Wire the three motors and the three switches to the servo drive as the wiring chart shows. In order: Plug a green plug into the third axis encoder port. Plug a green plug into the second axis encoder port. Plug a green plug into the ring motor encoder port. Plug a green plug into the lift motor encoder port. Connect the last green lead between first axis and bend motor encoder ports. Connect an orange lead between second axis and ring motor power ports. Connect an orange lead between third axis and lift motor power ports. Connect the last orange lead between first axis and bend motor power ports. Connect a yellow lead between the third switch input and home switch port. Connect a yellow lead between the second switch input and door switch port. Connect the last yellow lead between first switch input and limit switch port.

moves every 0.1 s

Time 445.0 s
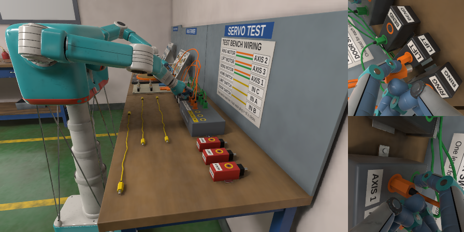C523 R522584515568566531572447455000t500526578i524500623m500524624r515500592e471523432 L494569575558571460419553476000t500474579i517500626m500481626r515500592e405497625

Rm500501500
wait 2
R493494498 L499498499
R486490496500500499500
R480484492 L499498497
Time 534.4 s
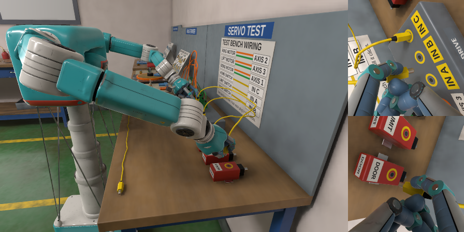C523 R538582376555569547584451475000t500526578i518500626m500519626r516500592e442516347 L524575470565565460424555466000t500474578i515500624m500483623r514500592e463530558

R513522501500504499500e511524511 L514519491500497499500
R508517502 L509516495
R503513501 L503513497
R501506500 L500507499
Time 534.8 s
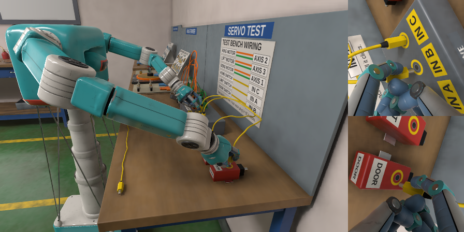C523 R543591377557569545582451472000t500526579i518500626m500519626r516500591e446524351 L529584467566564462425555464000t500474579i515500624m500483623r515500592e463533551

hold
hold
hold
hold
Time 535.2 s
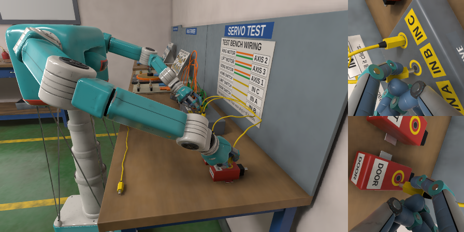C523 R543591377557569545582451472000t500526578i518500626m500519626r516500592e446525352 L529584467566564462425556464000t500474579i515500624m500483623r515500592e462534551

hold
hold
hold
hold
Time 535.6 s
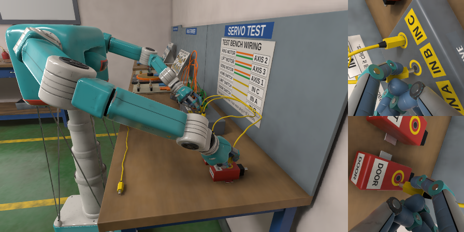C523 R543591377557569545582451472000t500526578i518500626m500519626r516500592e446525352 L529584467566564462425556464000t500474579i515500624m500483623r515500592e462534551

Li488500495m500509498
Li486500493m500511496
Li487500493
Li489500494m500512495
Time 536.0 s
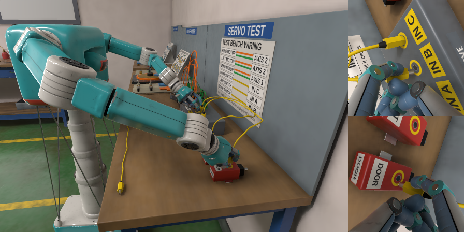C523 R543591377557569545582451472000t500526578i518500626m500519626r516500592e446525352 L529584467566564462425556464000t500474579i513500624m500483624r515500592e462534551

hold
Lm500513494
hold
hold
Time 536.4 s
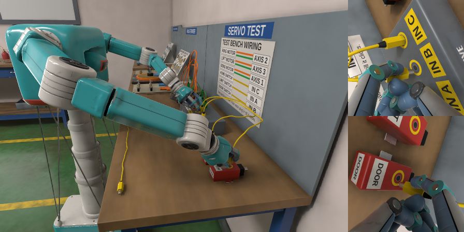C523 R543591377557569545582451472000t500526578i518500626m500519626r516500592e446525352 L529584467566564462425556464000t500474578i513500624m500483624r514500592e462534551

hold
Ri486500494m500488495
Rm500487495
hold
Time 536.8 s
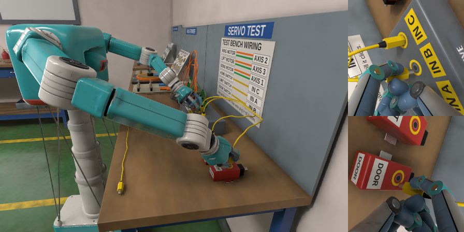C523 R543591377557569545582451472000t500526579i516500625m500519626r516500591e446525352 L529584467566564462425556464000t500474579i513500624m500483624r515500592e462534551

Ri488500495
Ri489500495m500486494
Ri492501496
Ri492501496
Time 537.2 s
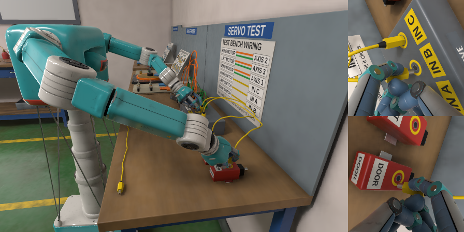C523 R543591377557569545582451472000t500526578i514500625m500517625r515500592e446525352 L529584467566564462425556464000t500474579i513500624m500483624r514500592e462534551

hold
hold
hold
hold
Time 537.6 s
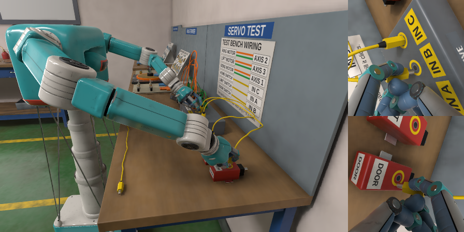C523 R543591377557569545582451472000t500526578i514500625m500516625r516500592e446525352 L529584467566564462425556464000t500474579i513500624m500483624r514500592e462534551

hold
hold
hold
hold
R499498500502500498500 L499498500499500499500
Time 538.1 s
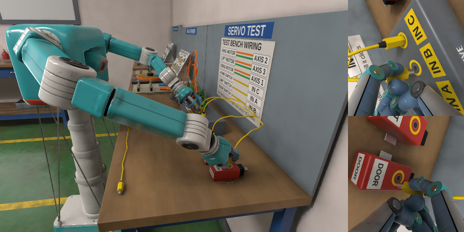C523 R543591377557569545582451472000t500526578i514500625m500516625r515500592e446525352 L529584467566564462425556464000t500474579i513500624m500483624r515500592e462534551

R498499501503500496500 L499498500498500498500
R497501501504500495500 L499499499497500498500
R497501501505500493500e489518496 L499500499496500498500
R498501501505500492500 L498501500496500497500
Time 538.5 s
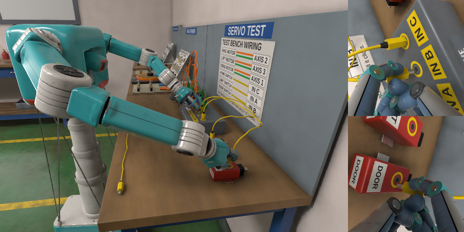C523 R543591377562561549578446469000t500526578i514500625m500516625r516500592e443530350 L529584467568561459427556462000t500474579i513500624m500483624r514500592e462536552

R498500502505500492500e488524499 L498501500496500497500
R498500502505500492500 L499500500496500498500
R497501500505500493500 L499500500497500498500
R499499500504500495500 L499499500498500498500
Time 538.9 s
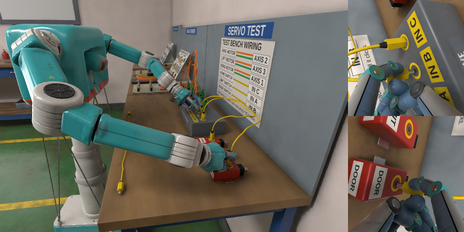C523 R542592378568550553572440465000t500526578i514500625m500516625r516500591e438539350 L529585467570556456429556459000t500474579i513500624m500483624r515500592e460540554

R499499501502500496500e495513502
R499499500501500498500 L499498500499500499500
hold
hold
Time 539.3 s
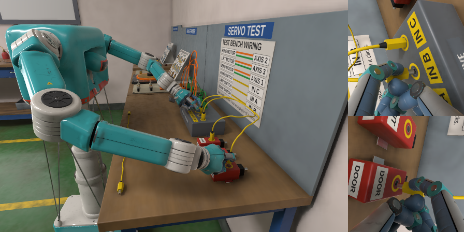C523 R542593377569547555570439463000t500526578i514500625m500516625r516500592e437542351 L529585467571554455429557458000t500474579i513500624m500483624r514500592e460541554

hold
hold
hold
hold
hold
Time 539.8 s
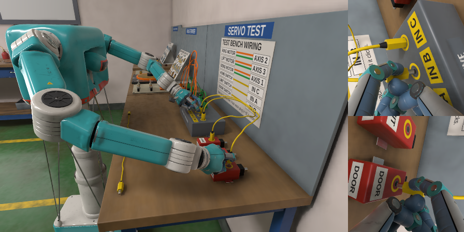C523 R542593378569547555570439463000t500526579i514500625m500516625r516500591e437542351 L529585467571554455429557458000t500474579i513500624m500483624r515500592e460541554

R499498501
R498498502
R498498502e497505500
hold
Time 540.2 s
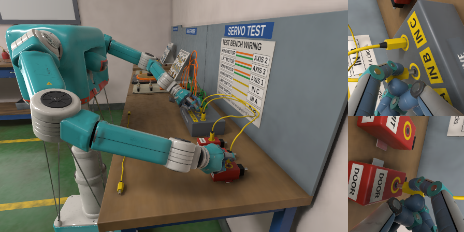C523 R542592378569547554570439463000t500526578i514500625m500516625r515500592e436543351 L529586467571554455429557458000t500474579i513500624m500483624r515500592e460541554

R499499500
hold
R499499500
R499499500
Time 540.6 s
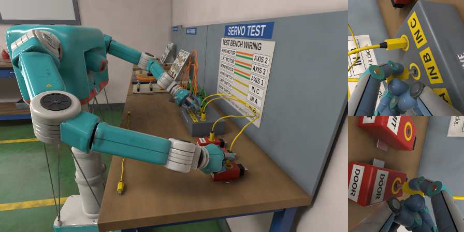C523 R542593378569547555570439463000t500526579i514500625m500516625r516500592e436544351 L529585467571554455429557458000t500474579i513500624m500483624r514500592e460541554

hold
R500499499
hold
R499499500
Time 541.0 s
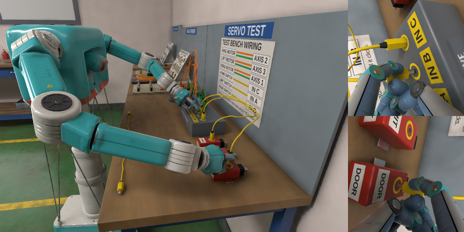C523 R542593378569547555570439463000t500526578i514500625m500516625r515500592e436544351 L529585467571554455429557458000t500474579i513500624m500483624r515500592e460541554

hold
R499499501
R499499501
R499500500
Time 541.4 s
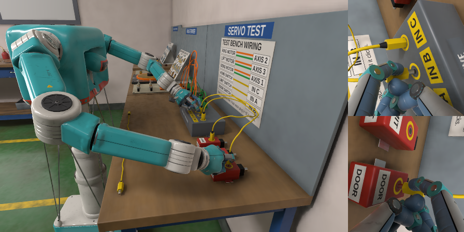C523 R542594378569547555570439463000t500526579i514500625m500516625r516500592e436545351 L529585467571554455429557458000t500474578i513500624m500483624r514500592e460541554

R498500500
R498500500
R499500500
R499500500
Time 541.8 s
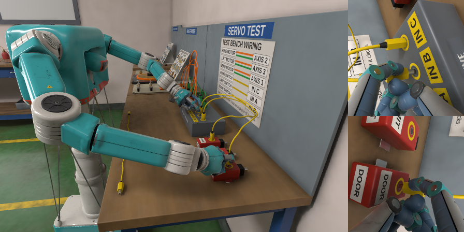C523 R542594378570547555570439463000t500526579i514500624m500516625r516500591e436545351 L529585467571554455429557458000t500474579i513500624m500483624r515500592e460541554

R499500500
hold
R499501500
hold
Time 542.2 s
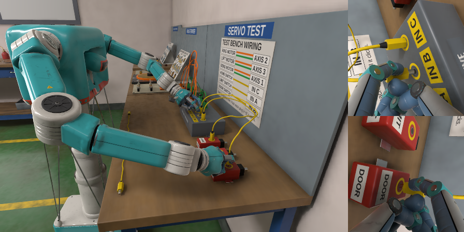C523 R542594378570547555570439463000t500526578i514500624m500516625r515500592e436545352 L529585467571554455429557458000t500474579i513500624m500483624r514500592e460541554

R499501500
hold
R499501500
R499502500
hold
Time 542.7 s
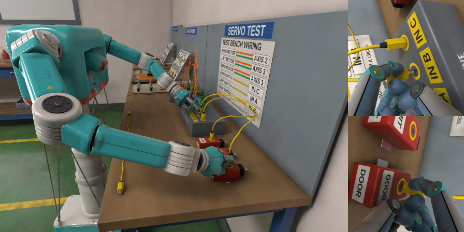C523 R542595378570547555570439463000t500526579i514500624m500516625r516500592e436546352 L529585467571554455429557458000t500474579i513500624m500483624r515500592e460541554

hold
hold
L500498500
L501498500
hold
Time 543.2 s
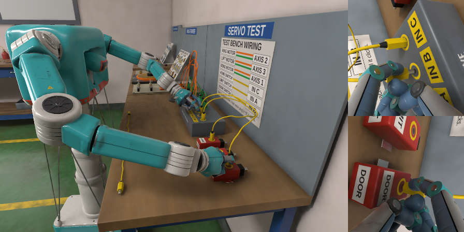C523 R542595378570547555570439463000t500526578i514500624m500516625r515500592e436546352 L529585467571554455429557458000t500474579i513500624m500483624r515500592e460541554

L500499499
hold
L500500500
hold
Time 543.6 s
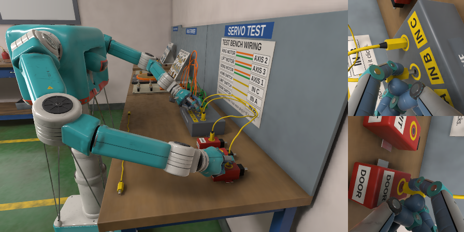C523 R542595378570547555570439463000t500526579i514500624m500516625r516500592e436546352 L529586466571554455429557458000t500474579i513500624m500483624r514500592e460541554

hold
L499499500
L499500500
hold
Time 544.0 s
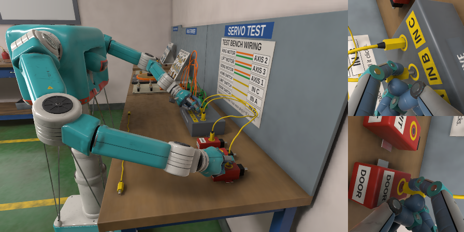C523 R542595378570547555570439463000t500526578i514500624m500516625r515500592e436546352 L529586467571554455429557458000t500474579i513500624m500483624r515500592e460542554

L500500500
hold
hold
L499499500
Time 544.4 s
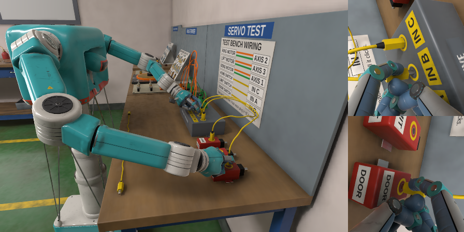C523 R542595378570547555570439463000t500526579i514500624m500516625r516500592e436546352 L529587467571554455429557458000t500474578i513500624m500483624r514500592e459542554

L499500500
hold
L499500501
L499501501
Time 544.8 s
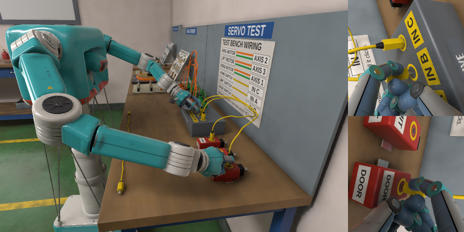C523 R542595378570547555570439463000t500526579i514500624m500516625r516500591e436546352 L529587467571554455430557458000t500474579i514500624m500483624r515500592e459542554

L499501501
L498501501
L498501501
L499502501
